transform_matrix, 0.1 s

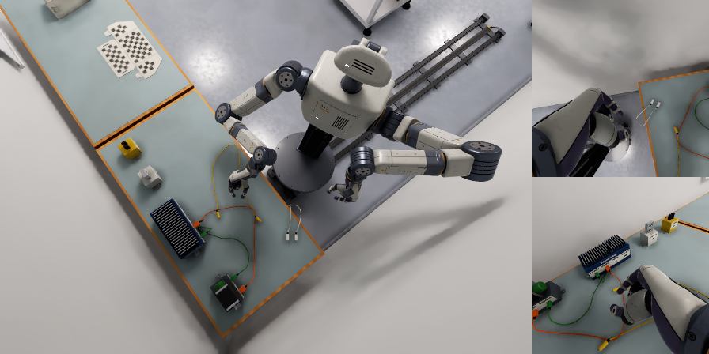R 552 -204 205, 63 31 -71, 27 -95 -17, 12, tips 16 28 124, 15 66 126, 6 43 74, -10 40 66, -21 39 59. L 419 126 406, 20 -47 -86, -14 -88 45, 13, tips 15 -27 124, 15 -67 126, 7 -43 74, -10 -40 66, -21 -39 59. Base. Camera 729 -51 1450, -24 -7 -97, -45 89 5
right matrix: 0.725 0.273 0.633 0.552 0.083 -0.946 0.313 -0.204 0.684 -0.175 -0.708 0.205; gripper: 0.012; thumb: 0.016 0.028 0.124; index: 0.015 0.066 0.126; middle: 0.006 0.043 0.074; ring: -0.010 0.040 0.066; little: -0.021 0.039 0.059
left matrix: 0.969 -0.143 0.201 0.419 -0.033 -0.882 -0.470 0.126 0.244 0.448 -0.860 0.406; gripper: 0.013; thumb: 0.015 -0.027 0.124; index: 0.015 -0.067 0.126; middle: 0.007 -0.043 0.074; ring: -0.010 -0.040 0.066; little: -0.021 -0.039 0.059
base: 0.000 0.000 0.000

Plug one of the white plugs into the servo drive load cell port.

right matrix: 0.722 0.301 0.623 0.553 0.146 -0.946 0.289 -0.156 0.676 -0.118 -0.727 0.178; gripper: 0.011; thumb: 0.015 0.028 0.124; index: 0.015 0.066 0.125; middle: 0.006 0.044 0.073; little: -0.021 0.039 0.060
left matrix: 0.969 -0.144 0.201 0.419 -0.033 -0.882 -0.471 0.126 0.245 0.450 -0.859 0.406; gripper: 0.012; thumb: 0.016 -0.027 0.124; index: 0.015 -0.066 0.126; middle: 0.006 -0.043 0.073
